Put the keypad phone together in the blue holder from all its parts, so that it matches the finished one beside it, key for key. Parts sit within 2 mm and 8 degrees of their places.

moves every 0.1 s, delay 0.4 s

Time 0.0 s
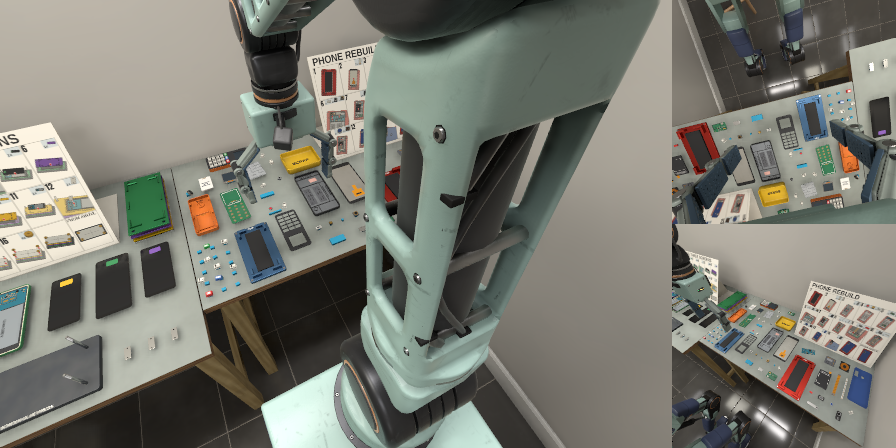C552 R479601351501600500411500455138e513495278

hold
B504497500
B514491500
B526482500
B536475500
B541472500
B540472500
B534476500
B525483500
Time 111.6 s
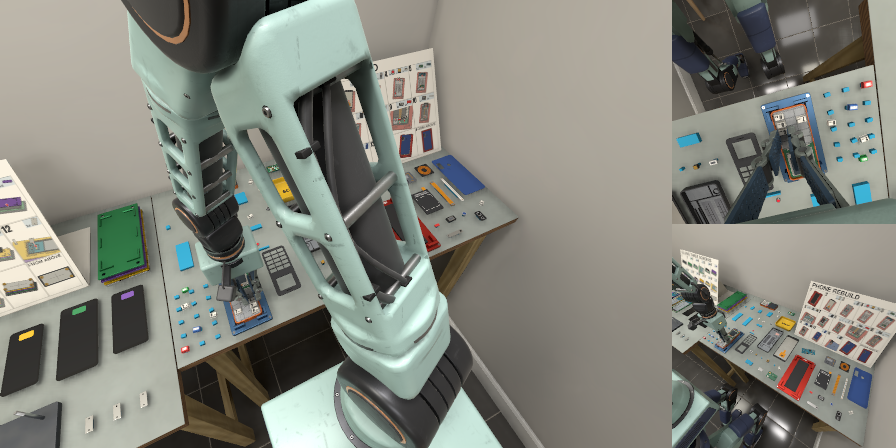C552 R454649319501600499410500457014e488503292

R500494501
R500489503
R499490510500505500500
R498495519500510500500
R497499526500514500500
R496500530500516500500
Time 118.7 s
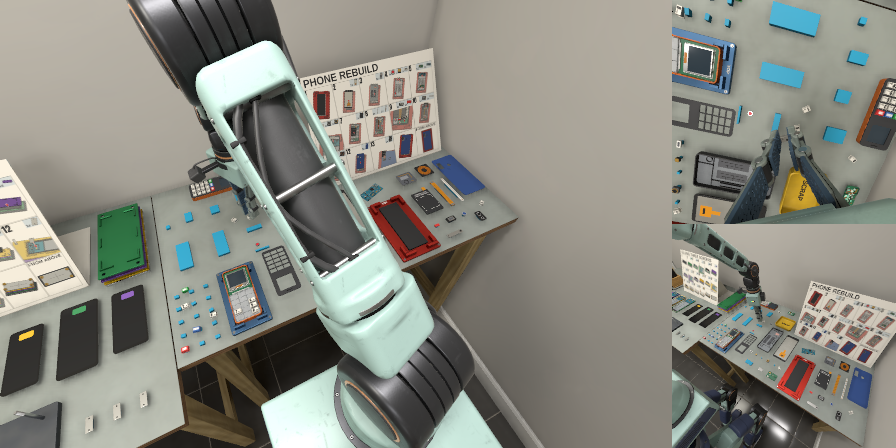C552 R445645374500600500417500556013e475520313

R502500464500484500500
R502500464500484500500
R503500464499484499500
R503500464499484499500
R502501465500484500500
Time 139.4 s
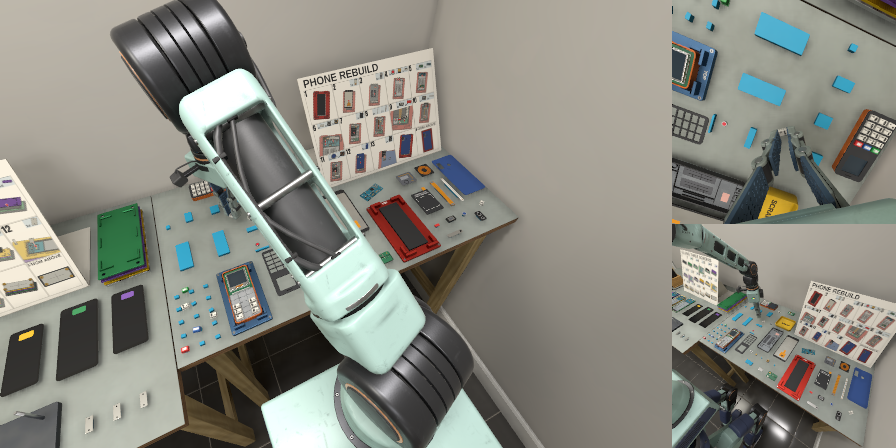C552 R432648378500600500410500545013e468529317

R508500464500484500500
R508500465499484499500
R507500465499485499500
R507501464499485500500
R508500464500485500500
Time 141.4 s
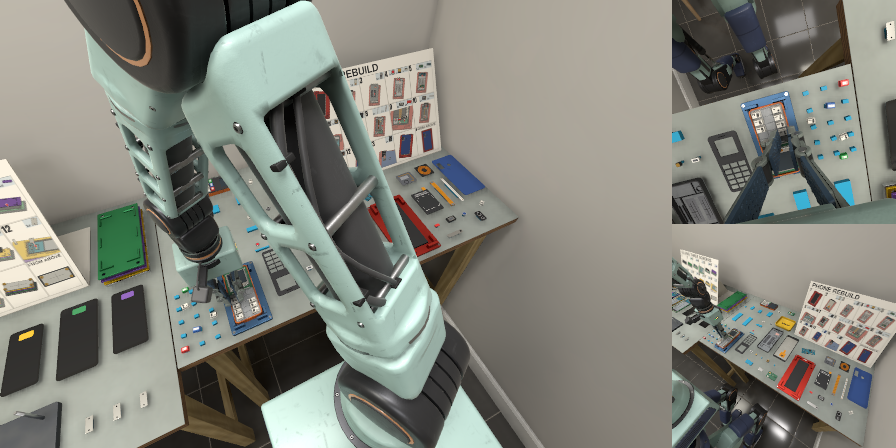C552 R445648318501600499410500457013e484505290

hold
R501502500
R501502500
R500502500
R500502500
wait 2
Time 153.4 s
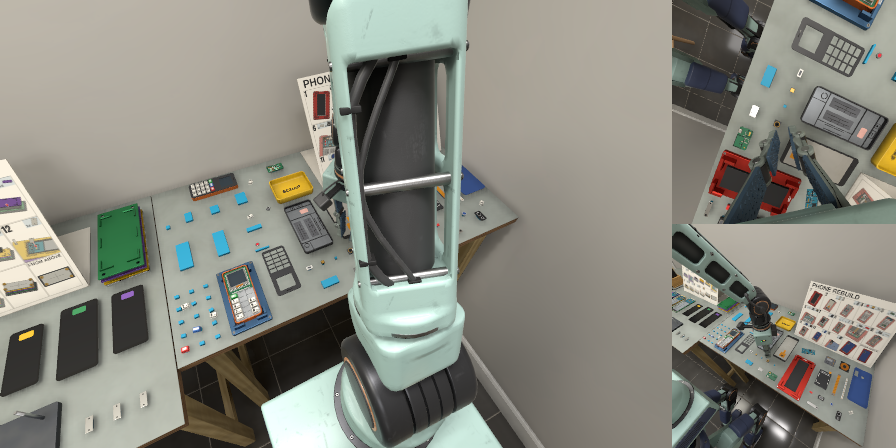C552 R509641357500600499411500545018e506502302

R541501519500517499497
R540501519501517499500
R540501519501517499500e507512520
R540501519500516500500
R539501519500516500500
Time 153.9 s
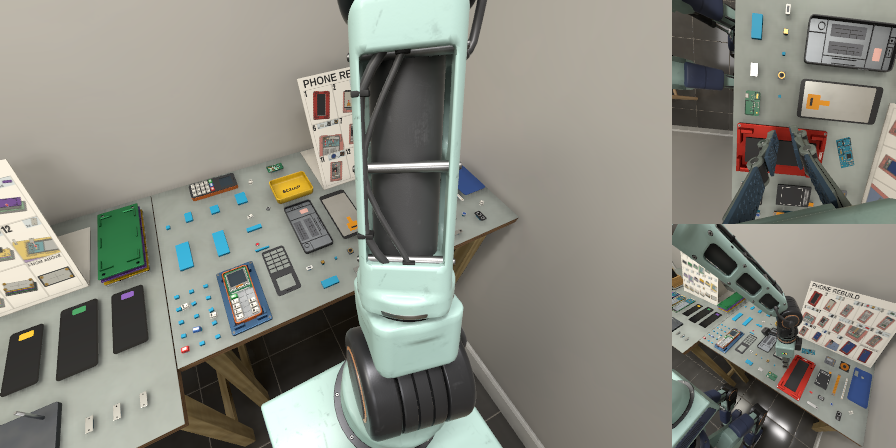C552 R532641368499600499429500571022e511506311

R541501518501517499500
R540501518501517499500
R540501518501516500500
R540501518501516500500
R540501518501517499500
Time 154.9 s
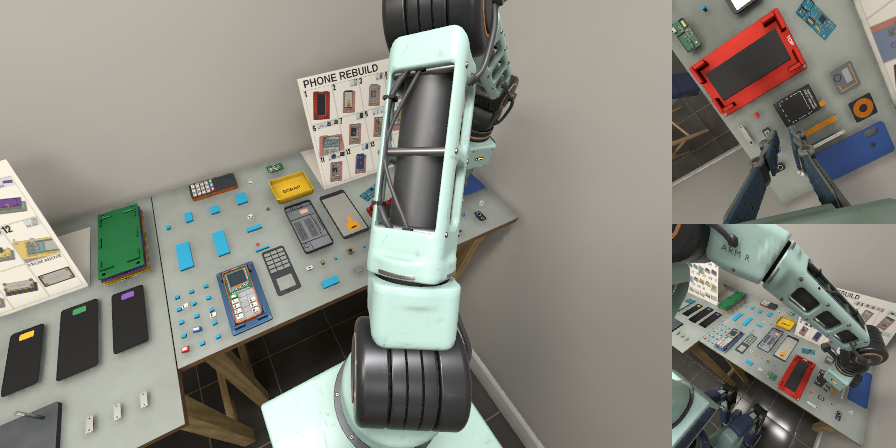C552 R575642388500600500485500599019e525523332

R513508507501504499500
R506504503
hold
hold
hold
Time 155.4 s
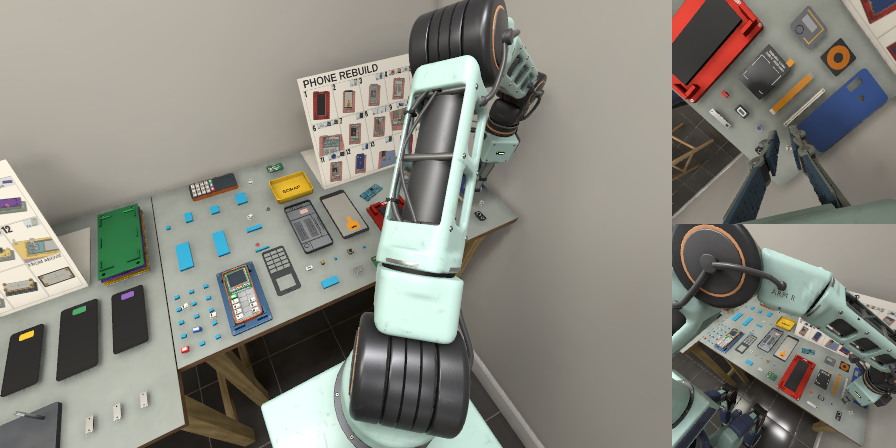C552 R590645395499600499504501600019e535535340

R500501501
R502502501500502500500
R504503500500504500500
R505503499500504500500
R505503499500505500500
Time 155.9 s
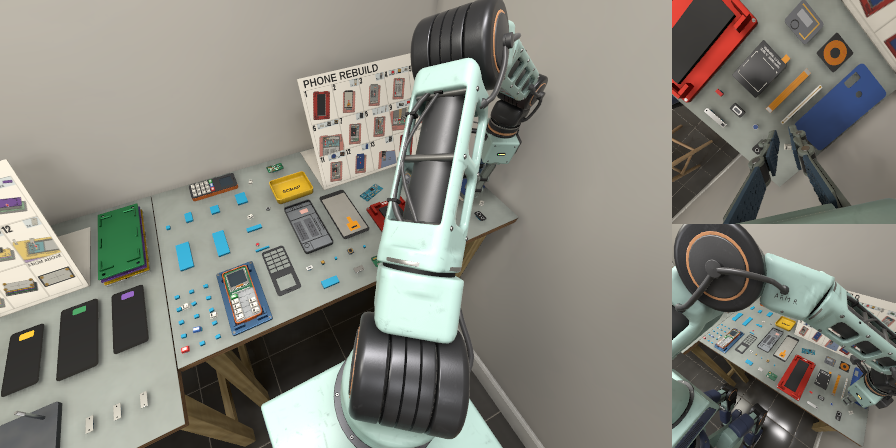C552 R592646396500600500506500600019e536536341

R505503500500505500500
R505503500500505500500
R505503499500505500500
R505503499500505500500
R505503500500505500500
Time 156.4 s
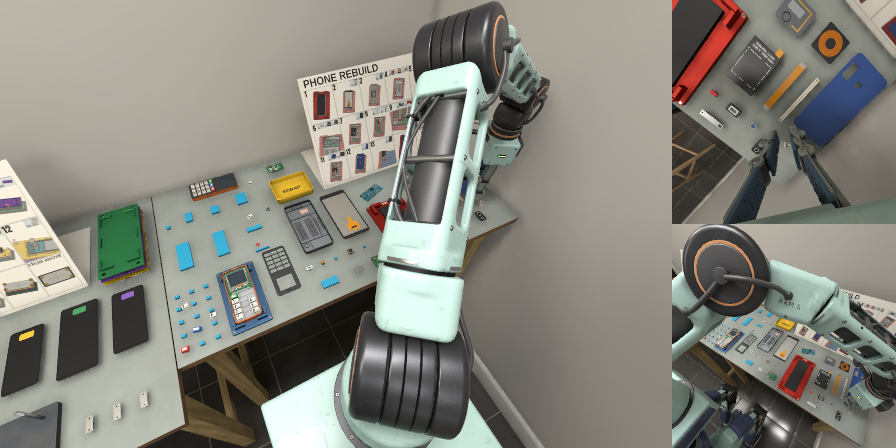C552 R594647396499600500514500599019e537538342

R505503500500504500500
R505503499500504500500
R505503499500505500500
R505504500500505500500
R504504500500505500500
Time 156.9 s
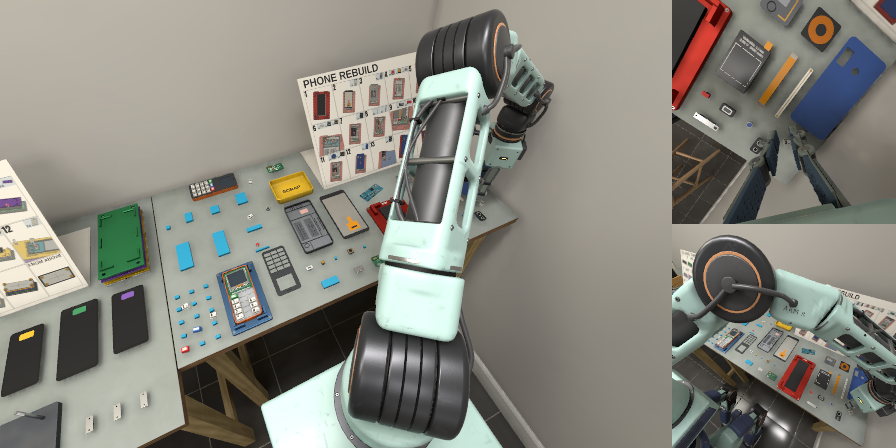C552 R597649396499600500523500597019e539540342

R504504499500504500500
R504503499500504500500
R504504500500505500500
R503505500
R502506500500502500500
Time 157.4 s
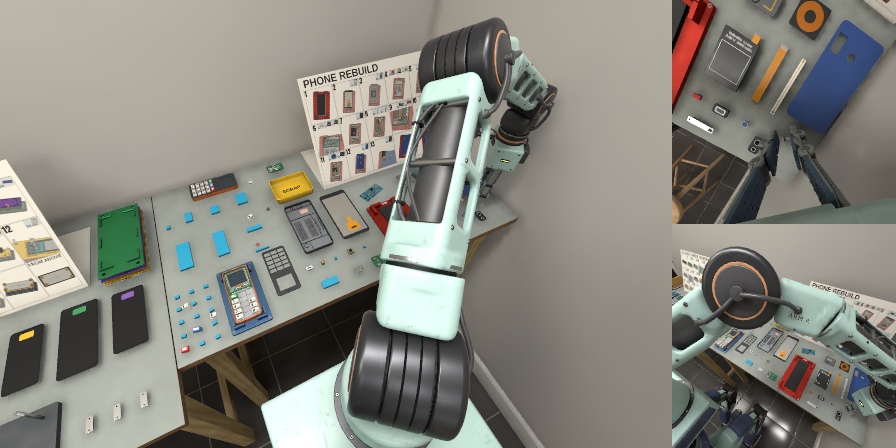C552 R599651396499600500530500595019e540543343

R501505500
R500505500
R500504500
hold
hold
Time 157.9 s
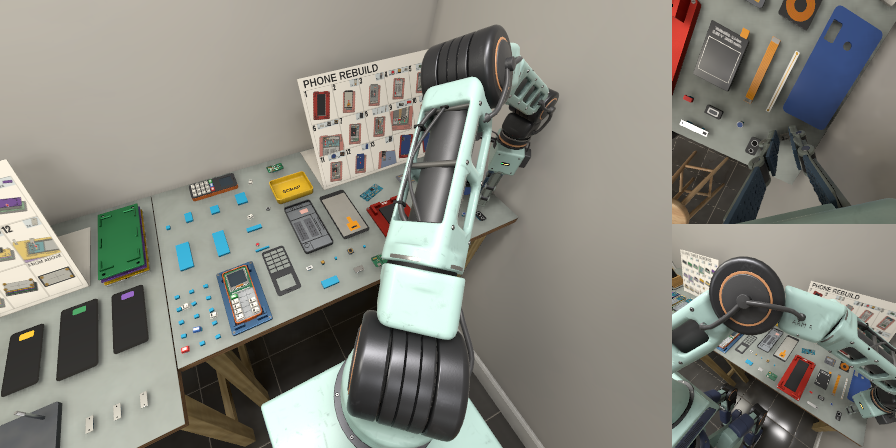C552 R601653396499600500536501593019e541545344

R500500500500500500490
hold
hold
hold
hold
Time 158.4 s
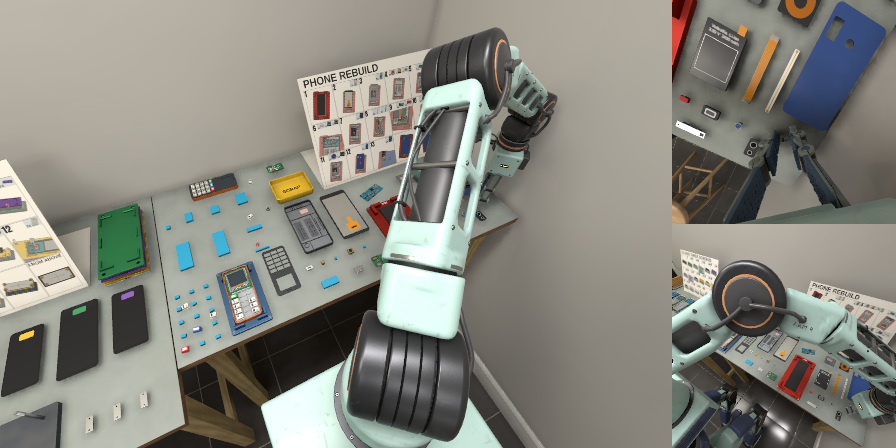C552 R601655396499600500537500593019e542546344

hold
R500502500500500500506
hold
hold
hold
hold
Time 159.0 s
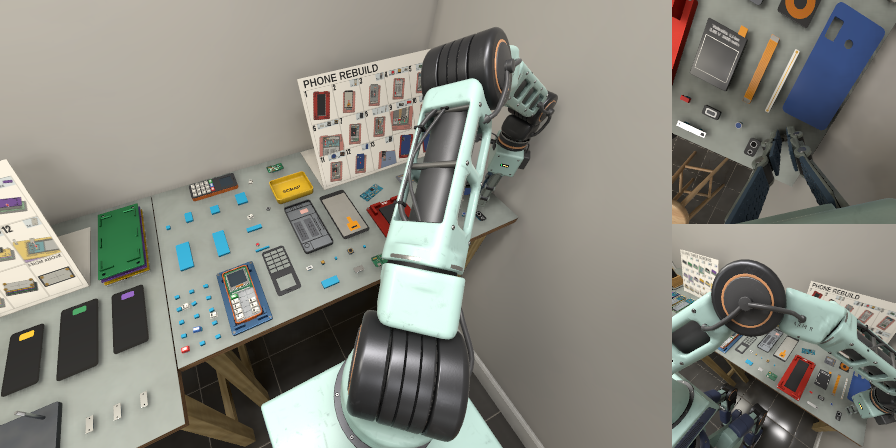C552 R601654396499600500537500593012e542545345

hold
R500501500
hold
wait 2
R500500500500500500491
hold
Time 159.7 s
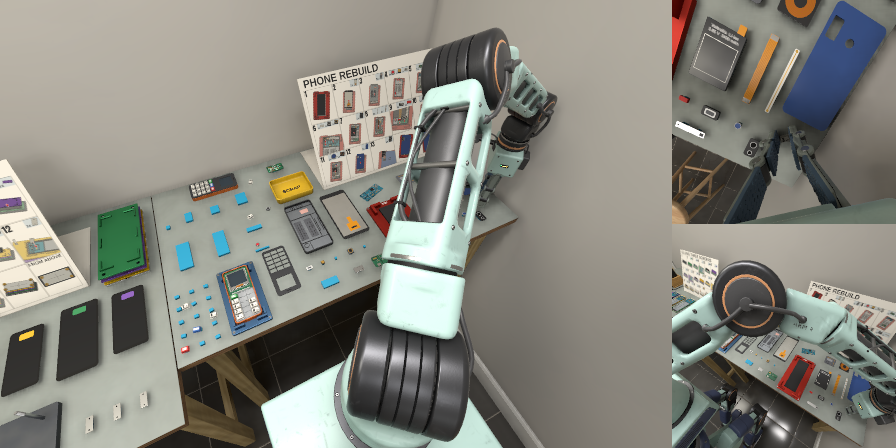C552 R601655396499600500537500593018e542546345

hold
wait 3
R499492500
R498484499
R493476497
R486475494500501500500
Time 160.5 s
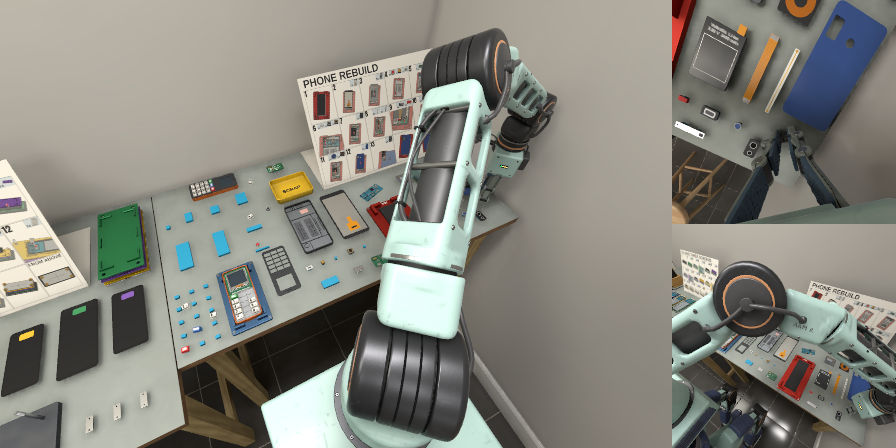C552 R601655395499600500537500593013e542546345

R472481489500503500500
R460490485500505500500
R454495483499506500500
R452495482499506500500e464478487
R453494482499505500500
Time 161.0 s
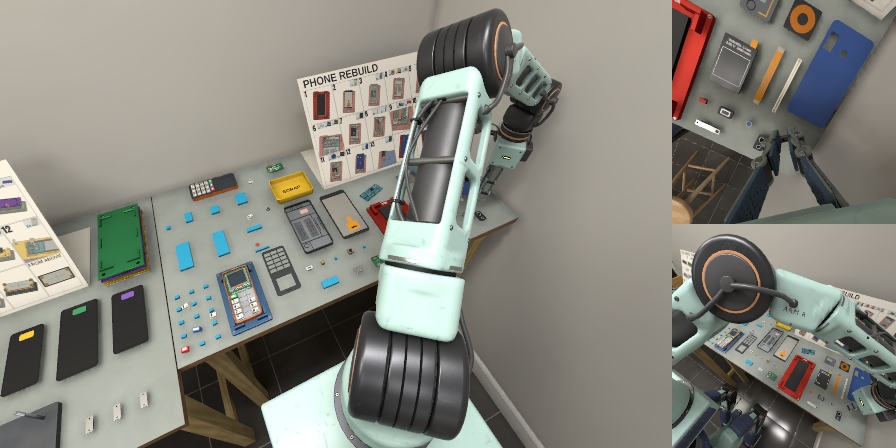C552 R598646394499600500537500593013e538539342

R453495482499505501500
R455497480499506501500
R456500479499507500500
R455501477499507500500
R454502477499507500500
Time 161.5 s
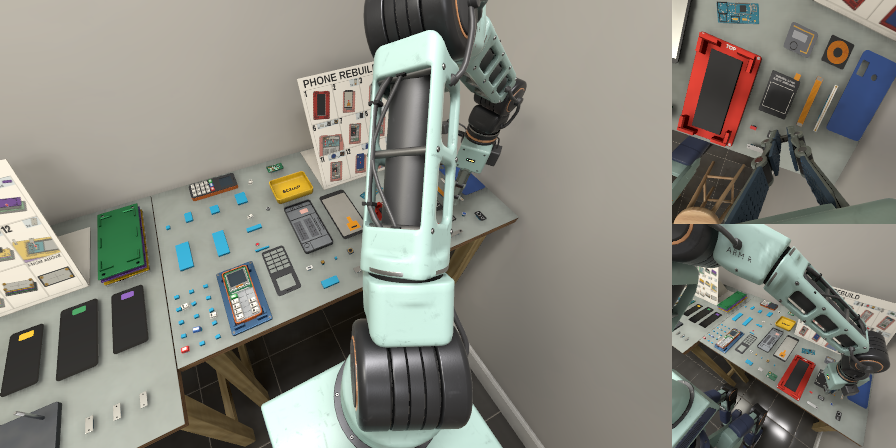C552 R574642385500600501546499589013e520524334

R455502477500507501500
R455502477500507501500
R455502476499507501500
R454502476499507500500
R455502476499506500500
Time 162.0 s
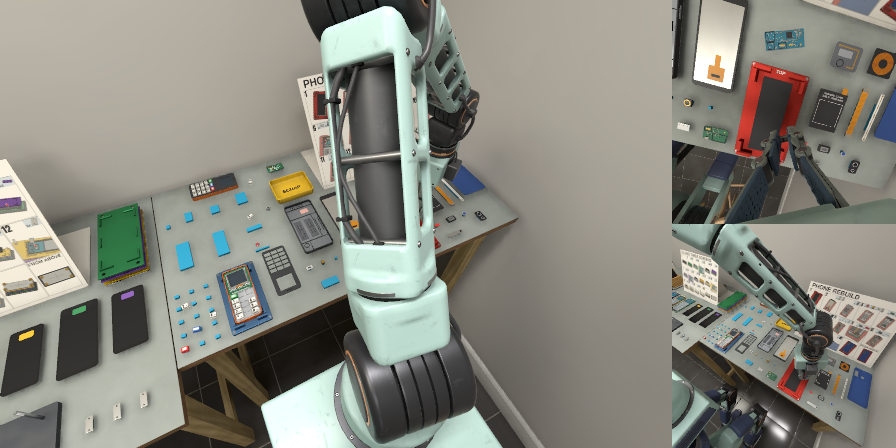C552 R550642373500600501557499582013e505515322

R455502476499506500500
R455501477500507501500
R454501477500507501500
R455501477499507500500
R454501477499507500500
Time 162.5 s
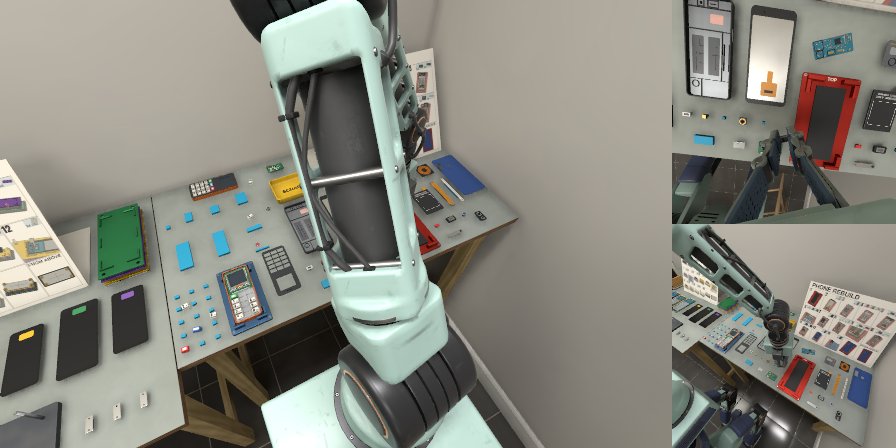C552 R525643360500600501567499574013e495508309

R455501477500507501500
R455501476500507501500
R455501476500507501500
R454501476499507501500
R456501477499507501500
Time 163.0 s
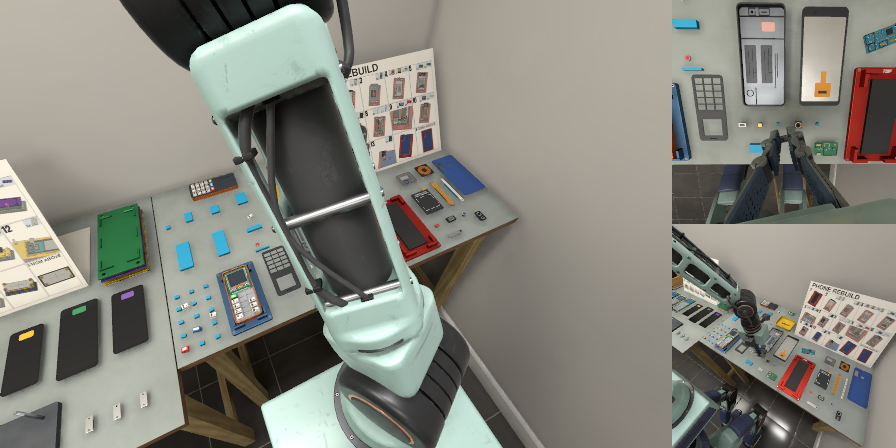C552 R501644347500600501576499565013e486505294

R455501477500507501500
R455502477500507501500
R457502477499507500500e481508476
R462503481499506500500e478511475
R470505484500504501500e477513476
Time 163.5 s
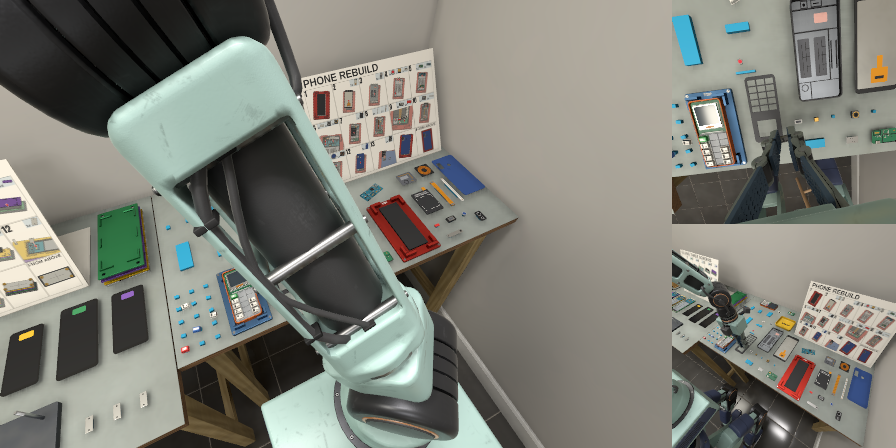C552 R478644336500600501583500555013e479505281

R482509491
R493511497500501501500e487510496
R499507500
hold
hold
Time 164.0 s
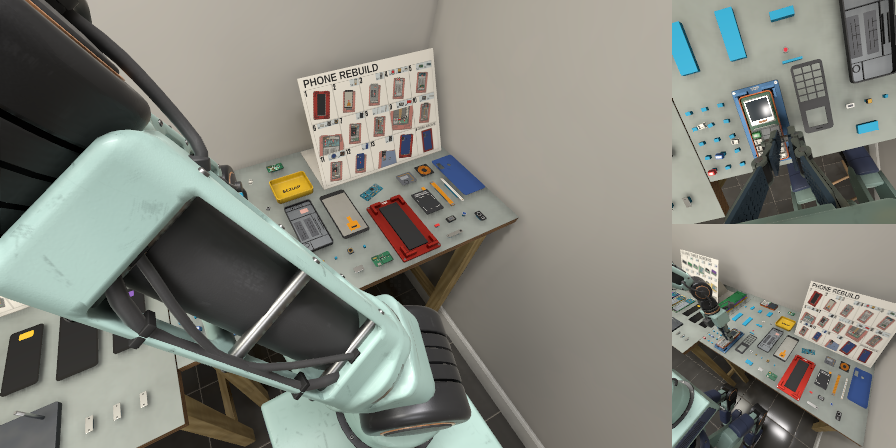C552 R455646323500600501590499544013e468510267

hold
R500501500
R500501501
R499502501
hold
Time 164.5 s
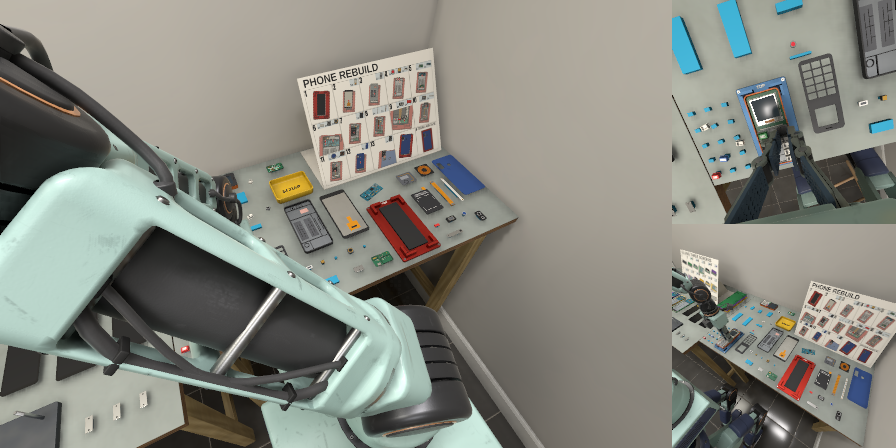C552 R453649322499600501590500543013e464512266

R500502500
hold
hold
R500501500
hold
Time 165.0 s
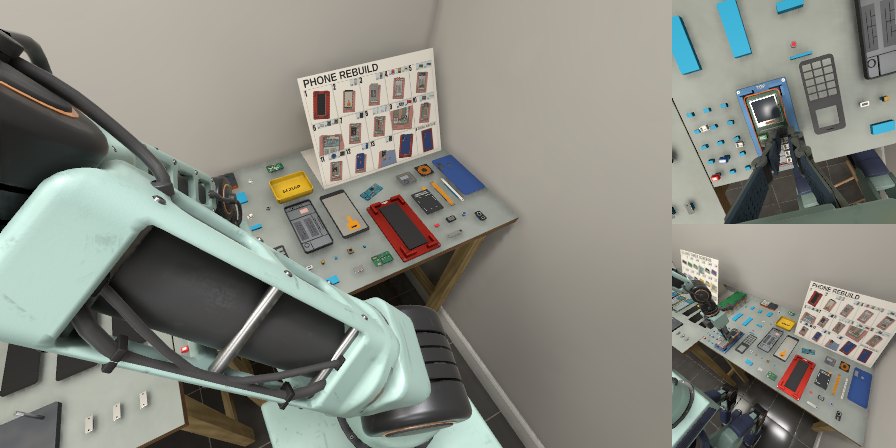C552 R453649323500600501590500543013e464513266

hold
hold
R500501500500500500514
R500500500500500500504
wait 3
R501495500
R499490499
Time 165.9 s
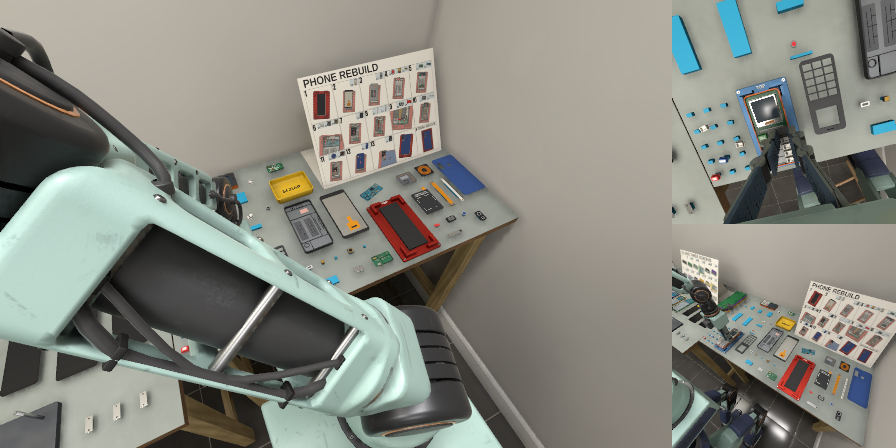C552 R453649323499600501590500543017e464513266

R492491492
R484495484500501500504e496503478
R478498479500502499500e489511468
R474500476500502500500e486517463
R472501475500502500497e486520460
R473502474e487522460
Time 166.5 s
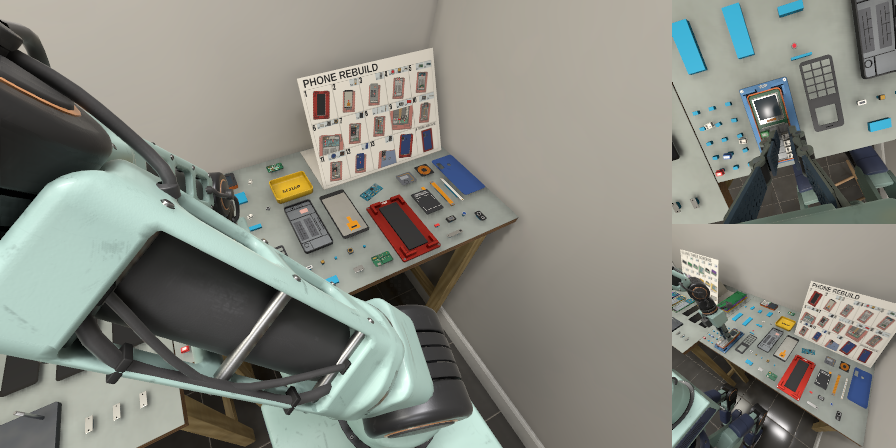C552 R451646321499600501590500543017e465511264

R473502474500502500500e489525460
R473501473e491527461
R475501475499502500500e489538455
R476503477e485557448
R482509483500501501505e487551462
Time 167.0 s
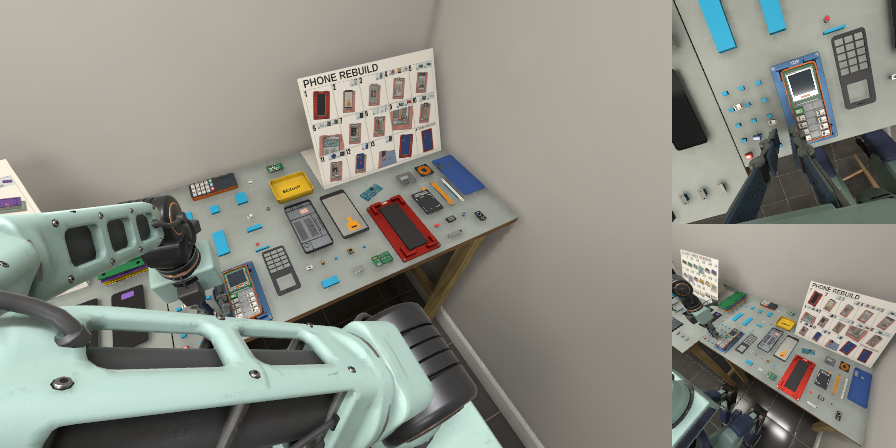C552 R440646310500600501592500540019e459520244

R489515490e491531483
R496516497
R499512500499500500497
R500506500
hold
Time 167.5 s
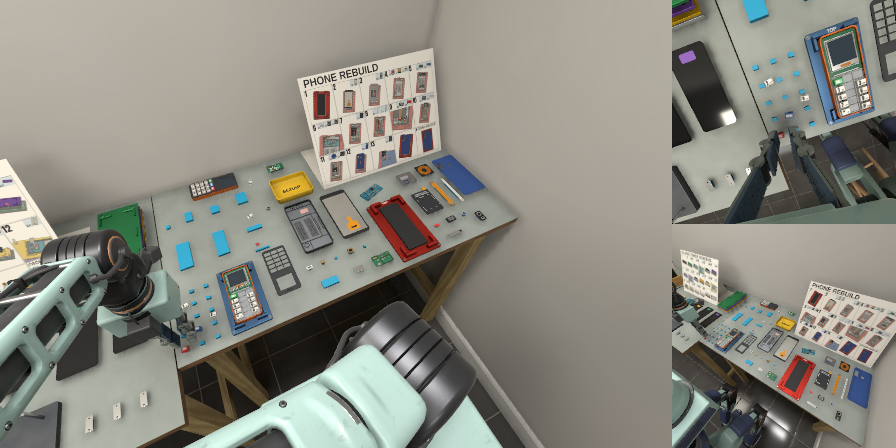C552 R426648296500600501593499537019e453543220

hold
hold
hold
hold
R500500500500500500489
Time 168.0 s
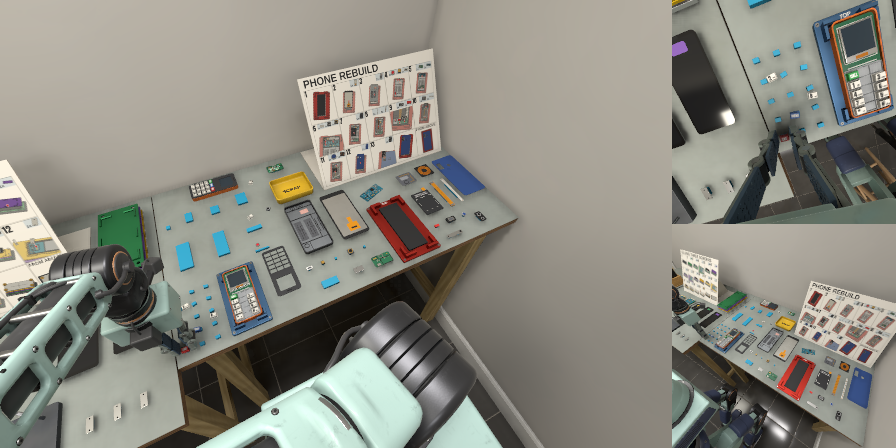C552 R424654295500600500593500537020e451548219

hold
hold
hold
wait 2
R500496501e502501498
R501490501
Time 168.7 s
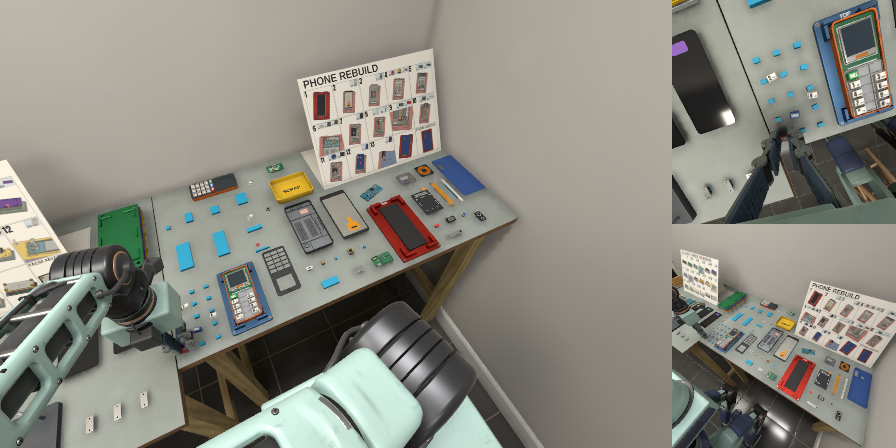C552 R424654295500600500593500537013e451548219

R502484502
R504481505e504492500
R511488513500499500500
R518496519
R522499524500499500500
R522499524500498500500e491497517
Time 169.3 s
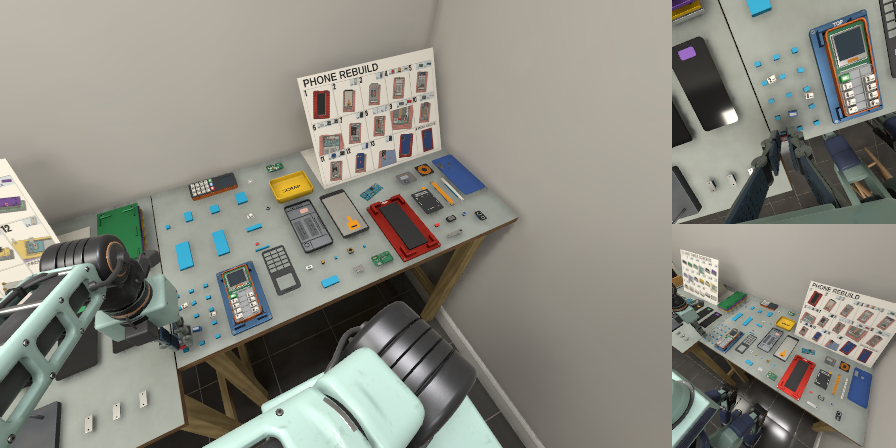C552 R425648295500600501593500537013e452545219

R522499524
R522500524500499499500
R523500525501498499500
R523500525501498500500
R523500524e491498524
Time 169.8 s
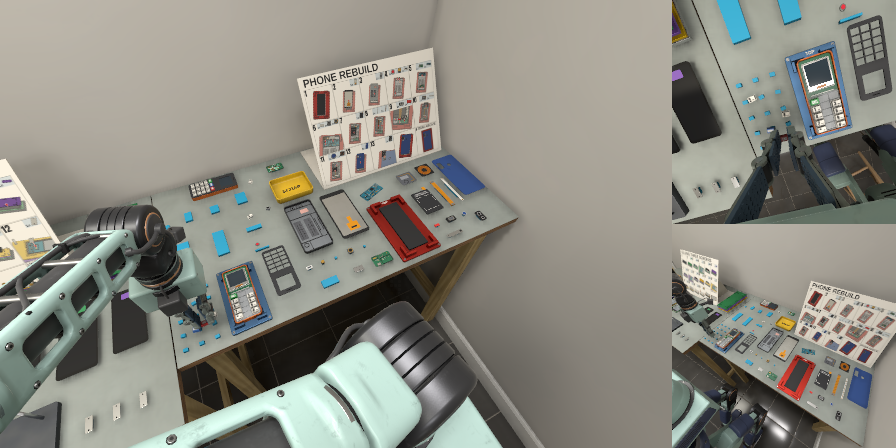C552 R435646306499600500592501539013e450542226

R522501524500499500500
R517502520
R513504515500499499500
R507506508
R503508503501499500500
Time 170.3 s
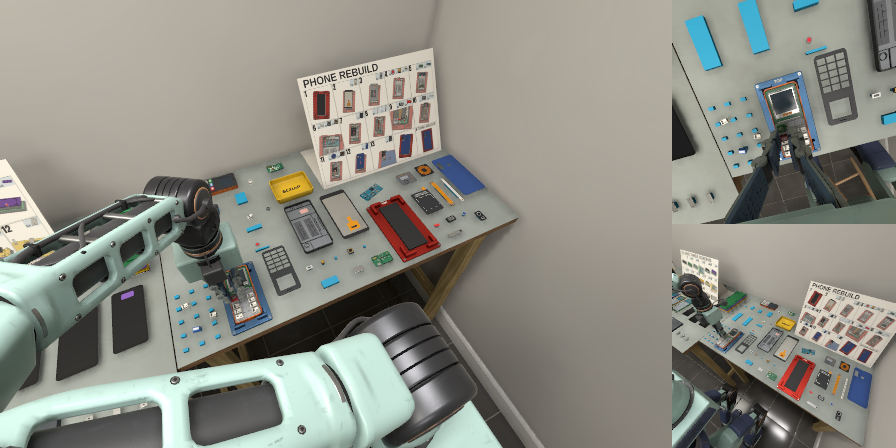C552 R447646320499600500591501541013e445540238

hold
hold
hold
R499500499
hold
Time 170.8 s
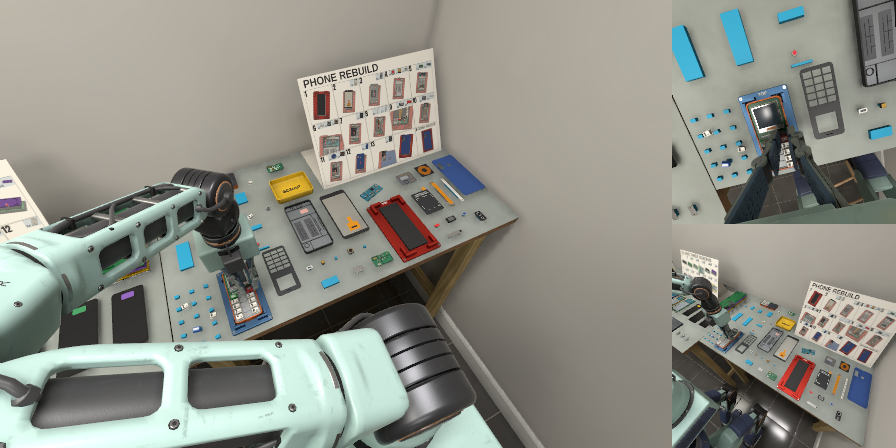C552 R452649325500600500590500543013e442541247

R499501499
R499502500
hold
hold
hold
hold
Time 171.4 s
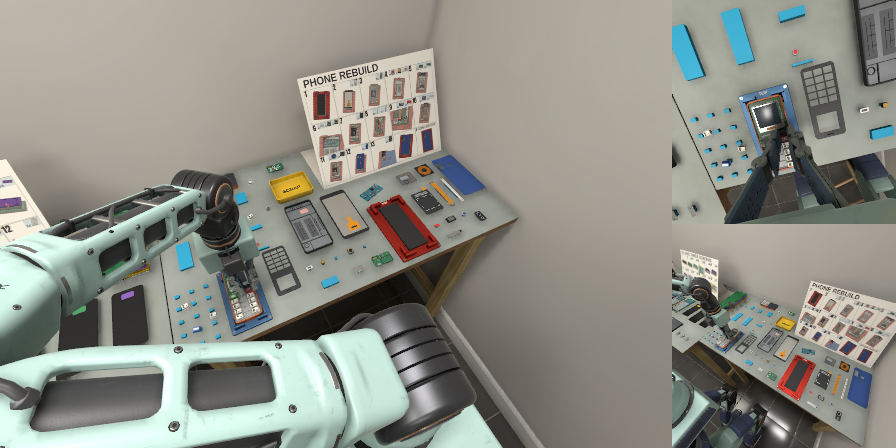C552 R452649325500600501590500543013e442541246

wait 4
R500501500
hold
R501501500
hold
R500500500
hold
hold
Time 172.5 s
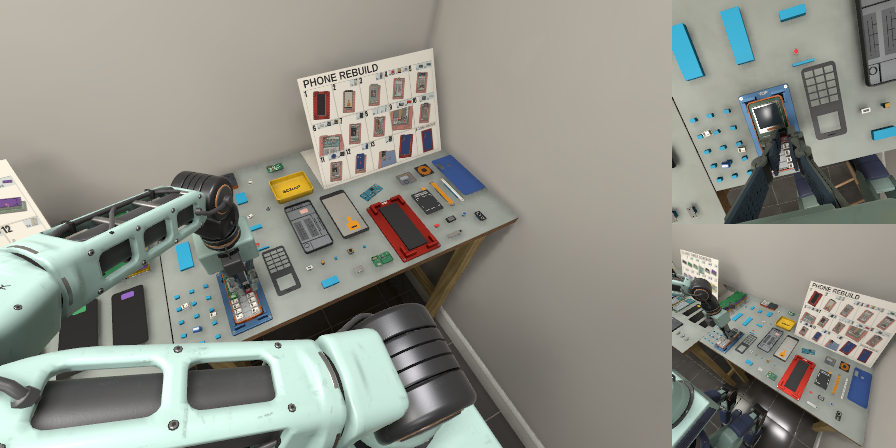C552 R451649325500600501590500543013e442541246

R500500500500500500514
R500500500500500500504
hold
hold
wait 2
R500494501
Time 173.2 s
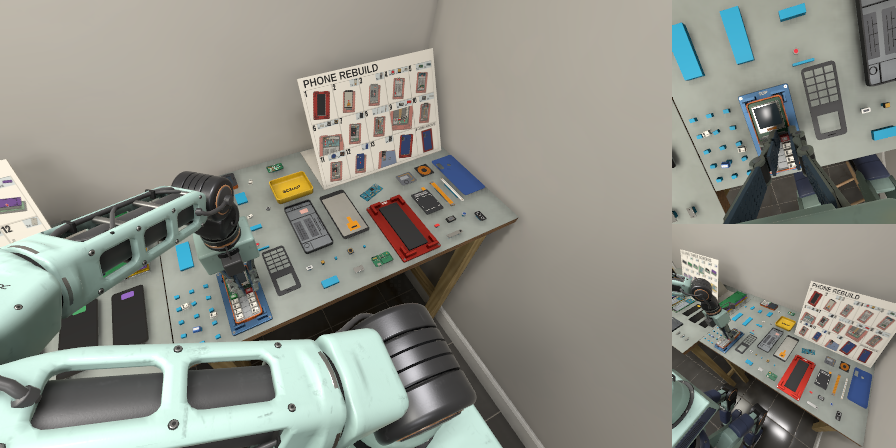C552 R452650325500600501590500543018e442541246

R499489504
R497491515500498500500e497500511
R495496527500495500500
R494499537499493500500
R494500542500492500505e491508540
R494501543500491500500
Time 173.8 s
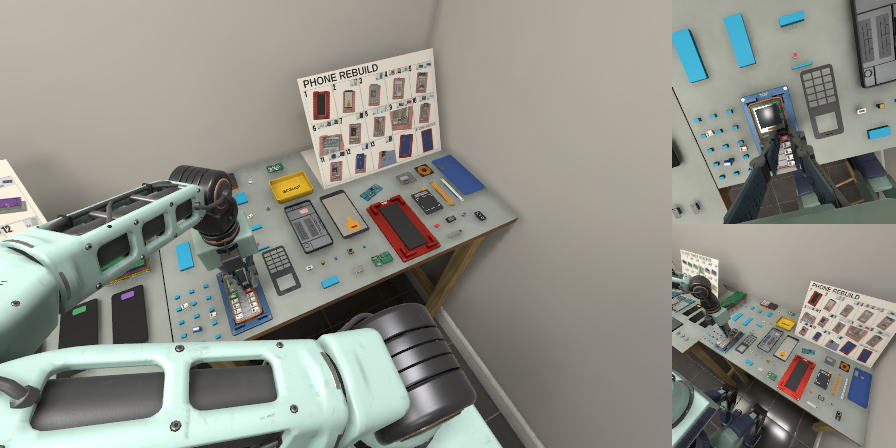C552 R451647326499600501590500544018e442540246

R494501543500491500500
R494501544501492501497e497510538
R493501542501492501500
R493501541501492501500
R494501543501492501500
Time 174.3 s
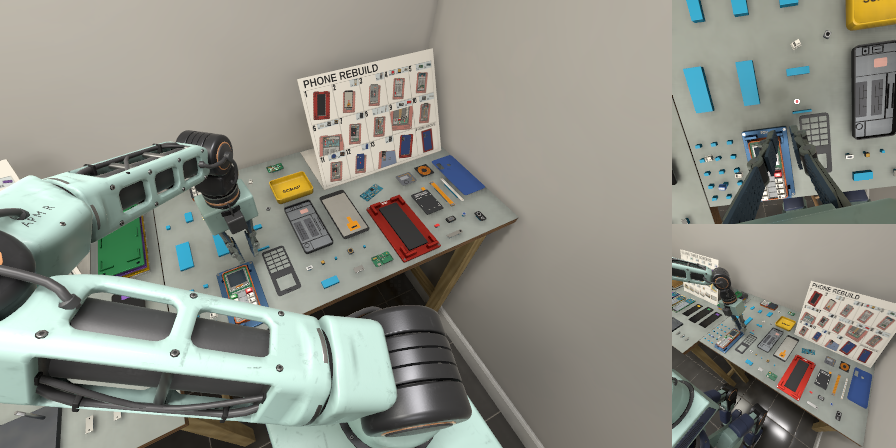C552 R448646347500600500583500556022e438543264

R494502543501492500500e503514537
R494503540500492500500
R495511527500494501500
R498519514501497501504
R498519504
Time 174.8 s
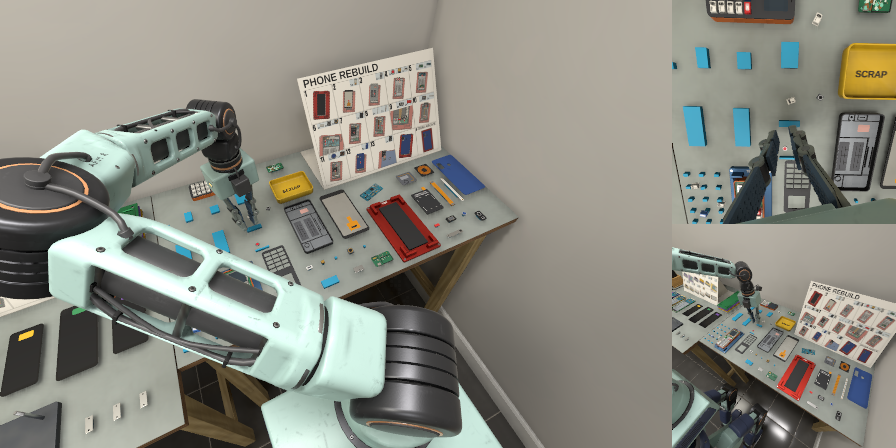C552 R444647371500600500573500568019e438548286

R499513501e496508500
R500506499501500501497
hold
hold
R500500500
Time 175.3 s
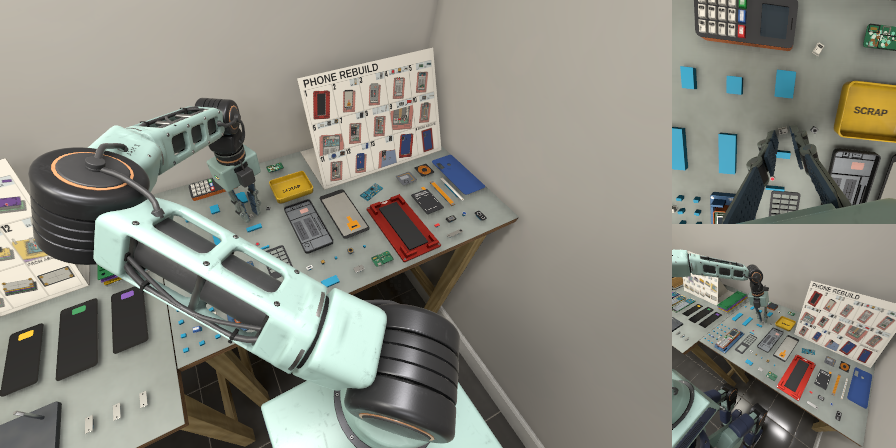C552 R442654381500600499568501573023e439555298

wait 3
R500499501500500500489
hold
R500500500
hold
hold
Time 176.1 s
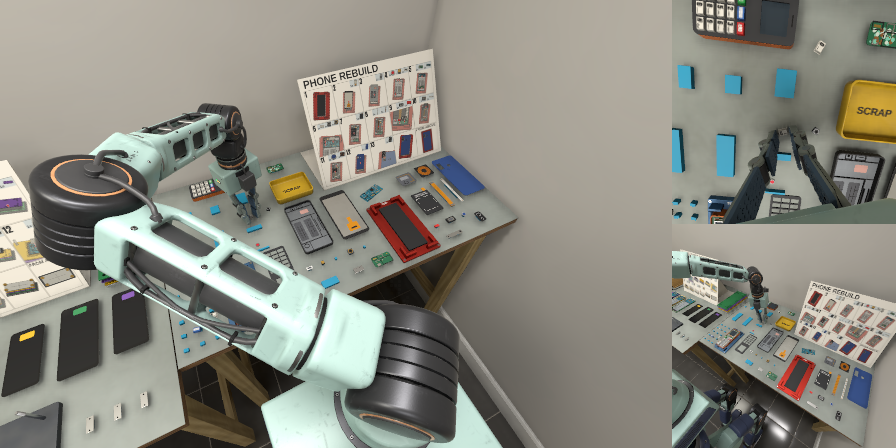C552 R443656381499600500568500573020e438557297

hold
R500494500
R500487499
R500479496500501500500
R501477491500502500500
R503484477500504499500e498488477
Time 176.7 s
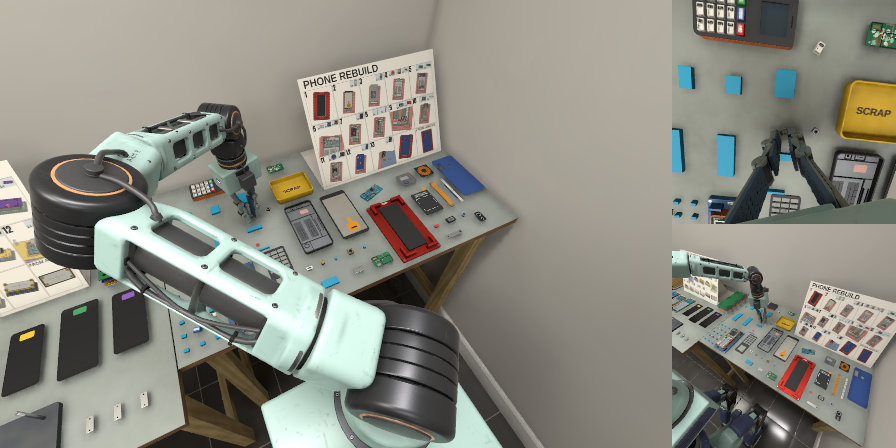C552 R443655381499600500568500573013e438557297

R505495463499506499500
R505499457499507499500
R505499457499507500500e497489462
R505500458500507500500
R505500457499507499500
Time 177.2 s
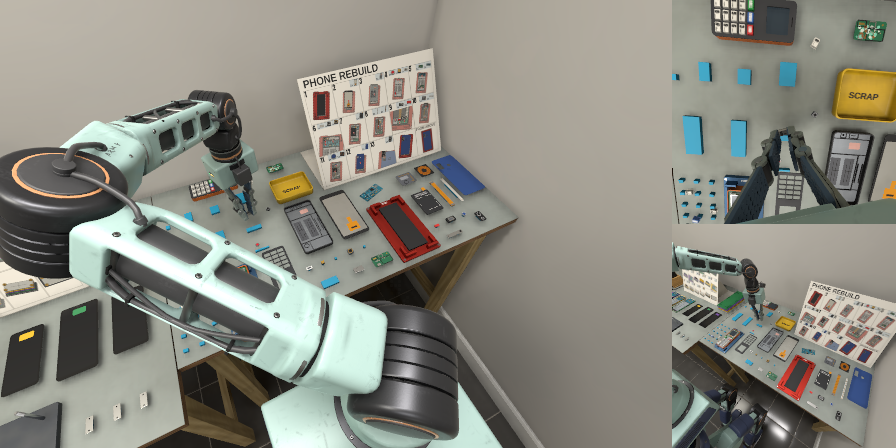C552 R443646374499600501571500570013e438550291

R506500457499507499500e502492462
R507501457499507499500
R507500456499507500500
R506500457499507500500e508493461
R506500458499507499500
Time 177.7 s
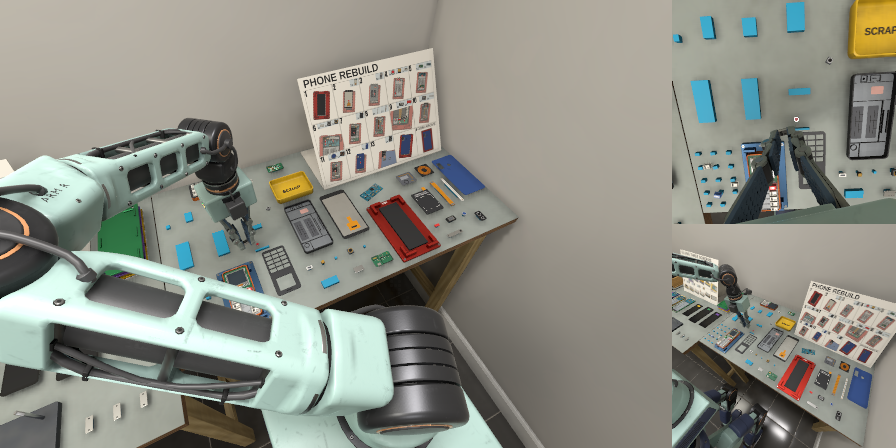C552 R446645350499600501580500560013e438544271

R505500459499507499500
R504500464500506500500
R504501470500505500500
R502504481499503499500e505503483
R501506491499502499500
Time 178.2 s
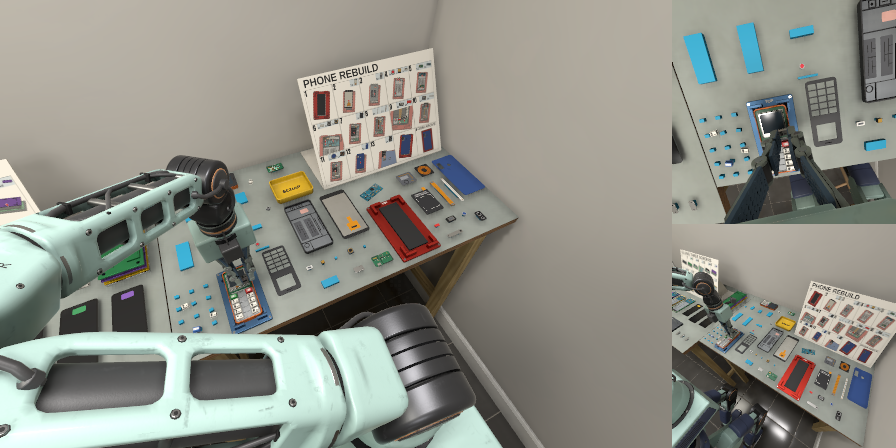C552 R450645327499600501587500549013e442539249

R501505497
R501502499
hold
hold
hold
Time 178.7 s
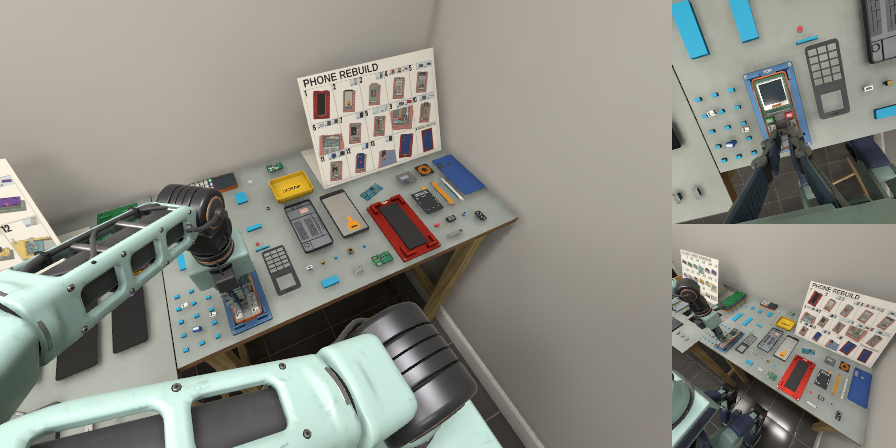C552 R452647315500600500590500543013e447539236

R499501499
R499502499
R500502500
R500502500
hold
R500501500
hold
